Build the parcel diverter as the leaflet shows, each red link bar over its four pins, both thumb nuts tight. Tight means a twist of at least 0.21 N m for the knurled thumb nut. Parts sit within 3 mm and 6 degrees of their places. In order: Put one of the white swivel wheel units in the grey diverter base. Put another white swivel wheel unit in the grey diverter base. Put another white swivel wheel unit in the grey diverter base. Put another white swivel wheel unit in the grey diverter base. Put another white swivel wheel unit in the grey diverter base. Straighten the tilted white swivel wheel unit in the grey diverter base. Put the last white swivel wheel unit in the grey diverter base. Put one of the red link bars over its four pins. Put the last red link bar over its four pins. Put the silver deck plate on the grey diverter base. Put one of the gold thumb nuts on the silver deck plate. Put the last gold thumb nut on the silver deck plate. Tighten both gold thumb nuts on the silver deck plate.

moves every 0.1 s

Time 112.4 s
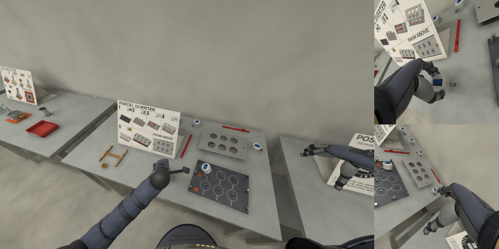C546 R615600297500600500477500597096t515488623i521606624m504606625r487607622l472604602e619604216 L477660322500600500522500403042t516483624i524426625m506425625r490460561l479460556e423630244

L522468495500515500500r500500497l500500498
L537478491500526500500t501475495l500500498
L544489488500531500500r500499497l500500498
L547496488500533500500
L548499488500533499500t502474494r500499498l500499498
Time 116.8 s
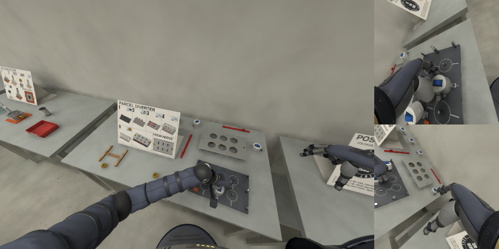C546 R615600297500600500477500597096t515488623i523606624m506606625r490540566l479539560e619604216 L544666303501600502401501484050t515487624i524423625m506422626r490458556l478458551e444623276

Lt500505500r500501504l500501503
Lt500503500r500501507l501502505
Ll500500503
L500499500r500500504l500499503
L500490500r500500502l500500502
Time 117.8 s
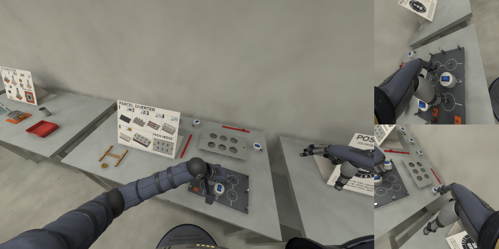C546 R615600297500600500477500597096t515488623i523606624m506606625r490540566l479538560e619604216 L535654305501600501403501478063t515492624i524415625m506415625r490460566l479460559e436621278

L441491510500489500500l500501501
L441491511500488500500
L442492512499488501500
L443492512499489501500
L443492511499489500500
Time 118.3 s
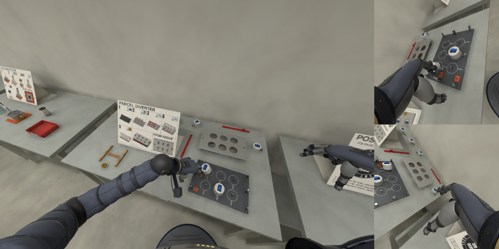C546 R615600297500600500477500597096t515488623i523606624m506606625r490540566l479539560e619604216 L503649312501600501410501457063t515492624i524415625m506415625r490460566l478461559e410617269

L442492510500488500500
L441491510500488501500
L440491510499488501500
L441492511499488500500
L442492510500489500500
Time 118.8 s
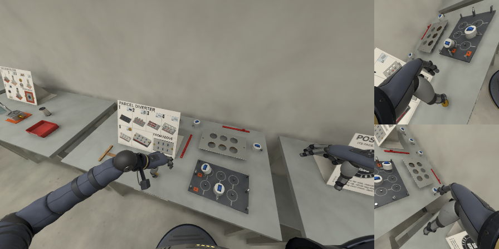C546 R615600297500600500477500597096t515488623i523606624m506606625r490540566l479538560e619604216 L471644317501600500422501437063t515492624i524415625m506415625r490460566l478461559e387604257

L442492510500489501500
L442492510500488501500
L443492510499488500500
L445492510499489500500
L452493509500490500500
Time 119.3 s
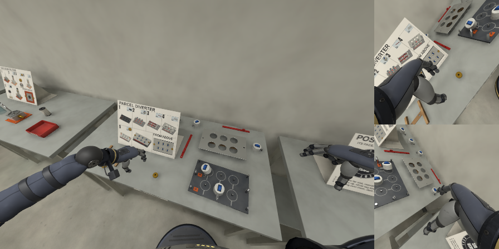C546 R615599297500600500477500597096t515488623i523606624m506606625r490540566l479538560e619604216 L439639323500600500438500422063t515492624i524415625m506415625r490460566l478461559e371584245

L461494508500492500500
L471495506500494501500
L479496504500496501500
L489498502
L497500501500499500500
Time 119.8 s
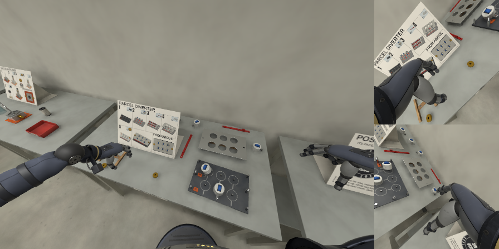C546 R615600297500600500477500597096t515488623i523606624m506606625r490540566l479539560e619604216 L424637326500600500446500416063t515492624i524415625m506415625r490460566l478461559e367574241

hold
hold
B500500501
B500500511
B500500529
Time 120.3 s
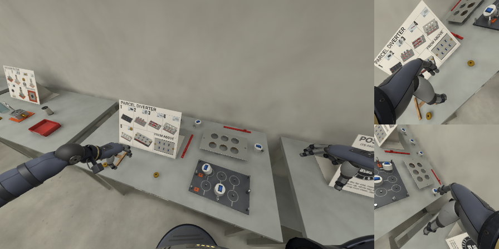C546 R615600297500600500477500597096t515488623i523606624m506606625r490540566l479538560e619604215 L424637326500600500446500416063t515492624i524415625m506415625r490460566l478461559e367574243

R499500500 L499500499 B500500546
R498500501 L498500499 B500500553
L498500499 B500500550
B500500539
B500500520
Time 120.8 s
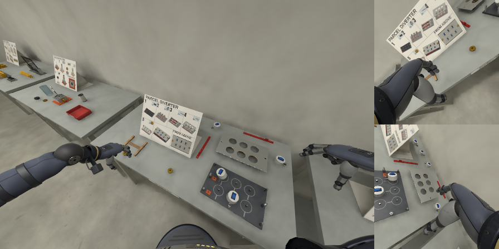C546 R615600298500600500477500597096t515488623i523606624m506606625r490540566l479538560e620604216 L424637326500600500446500416063t515492624i524415625m506415625r490460566l478461559e367573241

R502500499 L502499501
hold
hold
L500501500
hold
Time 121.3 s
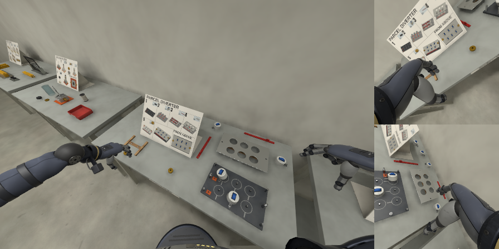C546 R615600298500600500477500597096t515488623i523606624m506606625r490540566l479538560e619604216 L424637326500600500446500416063t515492624i524415625m506415625r490460566l478461559e367574241

hold
hold
R504507506t500501500i501499500m500499500
R508515513t500503501i500497501m500496500
R513523520t500508502i500494502r500501499l500501499
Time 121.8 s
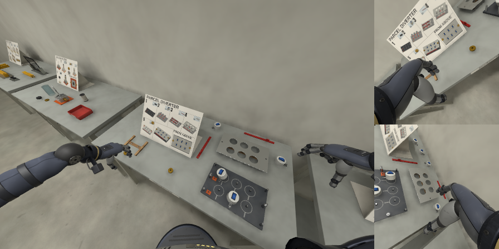C546 R617603300500600500477500597096t515489623i524604625m506605625r490540566l479538560e619604217 L424637326500600500446500416063t515492624i524415625m506415625r490460566l478461559e367574241

R517530525t500506501i500495501r500501500
R520536530500499500500t500507502i500496501m500497501
R523540534t500515502i500493501m500492500r500500498l500500498
R524543537t500502500i500497500m500496500r500500501l501500500
R523544538i500499499m500496499r500500501
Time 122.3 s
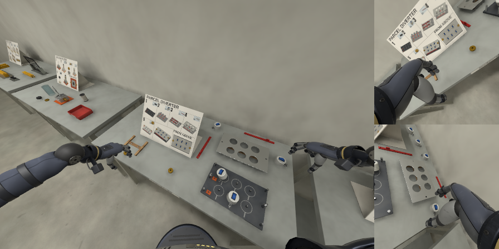C546 R629626319499600499476501597079t515502626i523595626m506597625r490540565l479539559e621604224 L424637326500600500446500416063t515492624i524415625m506415625r490460566l478461559e367574241

R523543537501499499500t500495498i500500499m500496500l500500501
R524542537t500500499i500498499m500495500
R525542536t500502499i500496499m500495500
R524540535t500504500i500496500m500495500
R520537530t500505500i500494500m500495500
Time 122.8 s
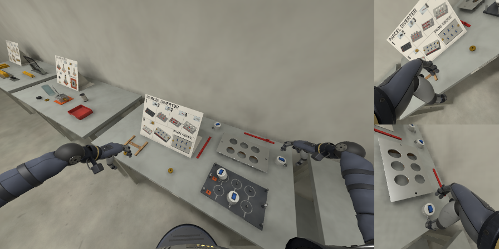C546 R641647337499600499475501597075t515501624i523592625m506590625r490540566l478539559e622605242 L424637326500600500446500416063t515492624i524415625m506415625r490460566l478461559e367574241

R516533524t500505500
R510527515t500502500i500499500m500499500
R505519508501499499500t500511500i500495500m500494499r500500498l501500499
R502510503t500502500i500499500m500499500r500499500l501500500
R500503501t500507500i500496500m500497500r500500499
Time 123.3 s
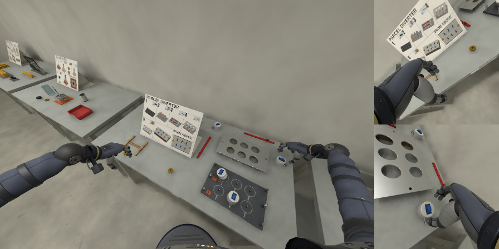C546 R646660344500600500474500597060t515510625i523585625m506585625r490540566l479539559e619606253 L424637326500600500446500416063t515492624i524415625m506415625r490460566l478461559e367574241

Rt500496500i500502500m500503501r500500501
hold
R500501500
R499511500
R498521500
R499523500
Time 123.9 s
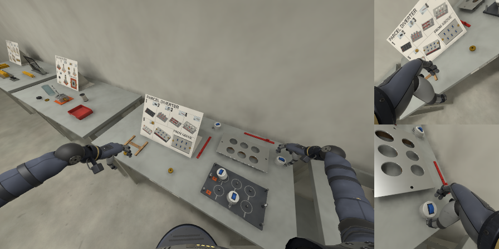C546 R646664344500600500474500597065t515507625i523587625m506587626r490540566l479539559e617608253 L424637326500600500446500416063t515492624i524415625m506415625r490460566l478461559e367574241

R499520500t500504500i500495500m500496500
R499512499m500495500
Rt500504500i500495500m500495500
Rt500504500i500495500m500495500
Rt500504500i500495500m500494500
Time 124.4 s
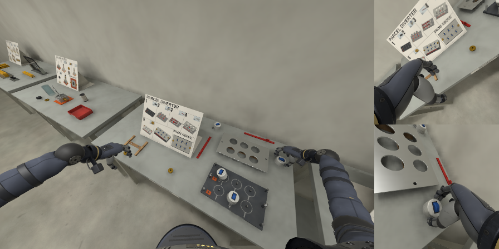C546 R646670344500600500474500597054t515511625i523581625m506581626r490540566l479539559e616609255 L424637326500600500446500416063t515492624i524415625m506415625r490460566l478461559e367574241

Rt500504500i500495500m500494500
Rt500504500i500495500m500494499
Rt500504500i500495500m500494500
Rt500499500i501500500m500497500
Rt500509499i500497500m500496499r500500499l500500499
R500498500t501519497i499493499m500493497r500500497l500500497
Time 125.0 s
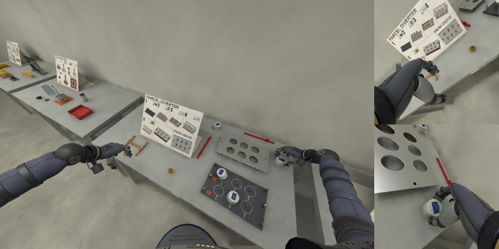C546 R646670344500600500474500597045t515514625i524575625m506574626r490540566l479539559e616609255 L424637326500600500446500416063t515492624i524415625m506415625r490460566l478461559e367574241

R500490500t502527494i499489498m500490496
R500479500500501500500t502524494i499489497m500489496r500500497l501500497
R498467498500502500500t501525494i499486497m500486496r500500497l501501498
R493461495500505500500l501501498
R480470486500514500500r500500497l500500498e500506467
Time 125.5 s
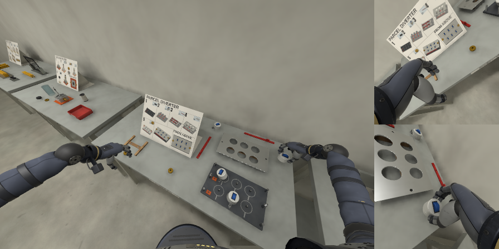C546 R645659344500600500477500597042t516517624i524575625m506574625r490540561l479540555e619607249 L424637326500600500446500416063t515492624i524415625m506415625r490460566l478461559e367574241

R467482476500522501500e489516457
R458491470500528501500m500487496r500501497l500500498e478523455
R453496467500532500500e465528460
R451499466500535500500e453532467
R451500466500536500500r499501498l500501499e445531476
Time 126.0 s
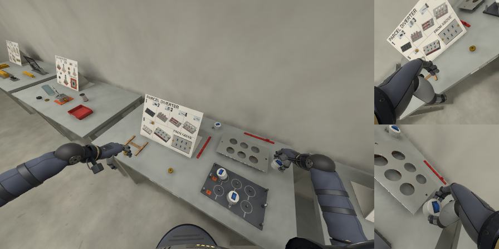C546 R624651329500600500525500597042t515517624i525574625m506573625r490541558l479540553e604620227 L424637326500600500446500416063t515492624i524415625m506415625r490460566l478461559e367574241

R451501466499535500500e439528483
R450500466499535501500e435524488
R449500466499535501500t502525494r500502499l500501499e448515489
R450501467499534500500e472506491
R457509472499529500500e490501493
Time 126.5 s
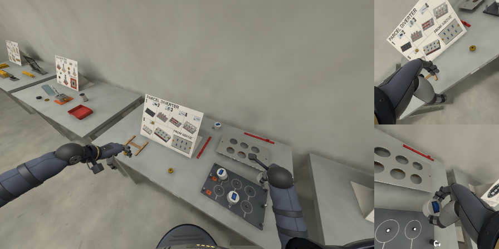C546 R598651310500600501580499560042t515517624i525574625m506573625r490543556l478542551e577630218 L425637326500600500446500416063t515492624i524415625m506415625r490460566l478461559e367574241

R468520479499522500500e498499494
R481524488499513501500e499499496
R491522495499505501500e504498497
R497515498e507498499
R499506500499500500500e504499501
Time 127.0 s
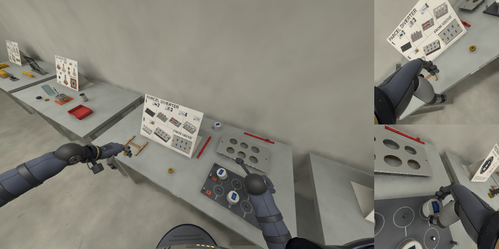C546 R585661302500600501594500535042t515517624i525574625m506573625r490543556l478542551e577629215 L424637326500600500446500416063t515492624i524415625m506415625r490460566l478461559e367574241

hold
hold
R500501500
R500504498
R500507497501499500500
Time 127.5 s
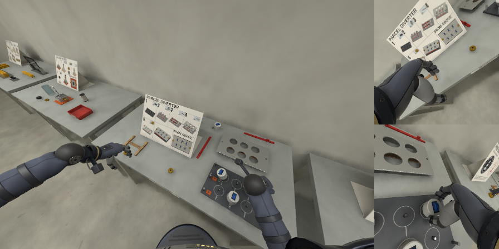C546 R585663302500600500594500535042t515517624i525574625m506573625r490543556l478542551e577629215 L424637326500600500446500416063t515492624i524415625m506415625r490460566l478461559e367574241

R500508498
R500509499t503526494
R500509500
R500508501
hold
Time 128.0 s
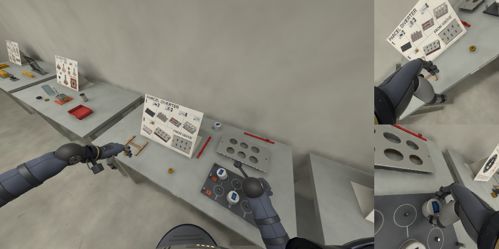C546 R585667302500600501594499535042t516517624i525574625m506573625r490543556l478542551e577628213 L424637326500600500446500416063t515492624i524415625m506415625r490460566l478461559e367574241

hold
hold
R500502500t502519496i498490498m500490497 L501490501
R500500500t501507499i499497499m500497499 L500479501
R500492500t500499500i500501500m500501500 L500468500
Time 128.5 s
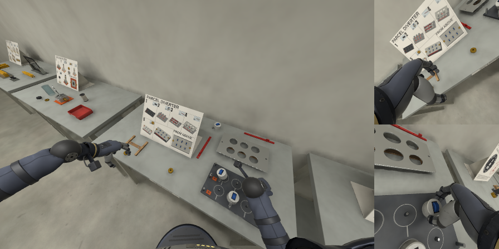C546 R585667302500600501594499535043t516515624i524575625m506574625r490543556l478542551e577628213 L424631326500600500446500416063t515492624i524415625m506415625r490460566l478461559e367572241

R500482500t500498500i500502500m500502500 L501460499
R499470501500496500500t500497500i500503500m500503500e508500507 L500451499
R498462504500491500500t500497500i500504500m500504500e515499510 L500447499
R497460510500481500500t499493500i500508500m500510500r500498504l500498504e523496513 L500451500
R495461516499472500500t499495500r500499503l500499503e531493515 L501458501
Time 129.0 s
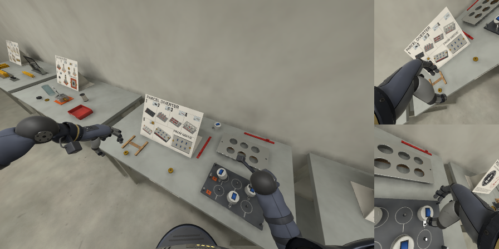C546 R584648305500600501584499555058t516509624i524582625m506582625r490542558l478541553e583628217 L425605326500600500446500416063t515492624i524415625m506415625r490460566l478461559e365562241

R494463519499468500500r500498507l501498505e536491518 L501469501
R493464519500467500500r500499504l500500503 L500479501
R493463518500466500500r500500504l500500503 L500490500
R492462518500466500500t500501500r500500502l500500502 L499497500
R493463518500467500500r500500502 L500500500
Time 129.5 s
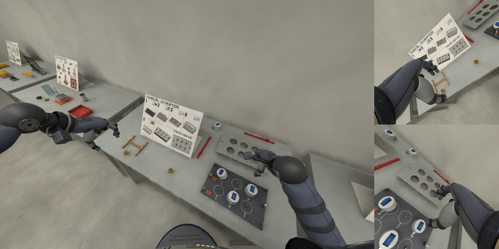C546 R580628315501600500534499594062t515508624i524585625m506585625r490541564l478540558e602621229 L425597326500600500446500416063t515492624i524415625m506415625r490460566l478461559e365562243

R493464519500467501500r500500502l501500501
R494464519500467501500r500500502l501500501
R494463519500467501500r500499501
R494464519500468501500l500499501
R494465518500469501500
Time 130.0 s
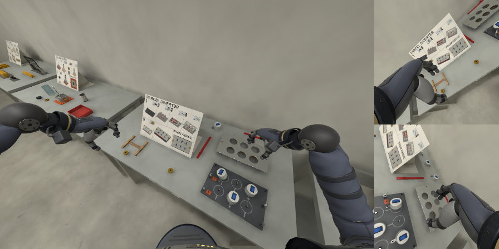C546 R576608325501600500472500596061t515508624i524585625m506585625r490540566l479539559e616610248 L425597326500600500446500416063t515492624i524415625m506415625r490460566l478461559e365562243

R495469516500472501500
R496475513500477501500
R497482510500483501500
R498487507500489501500
R499493503500495501500
